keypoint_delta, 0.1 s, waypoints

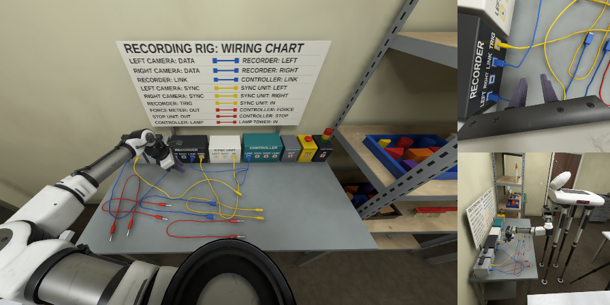R -218 552 443, 36 92 17, 42 1 -91, 28. Base. Head 0 46. Camera 665, 0 72 70, 100 0 0

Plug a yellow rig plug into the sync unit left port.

R579506492521500476494500468 B500501500 E501500
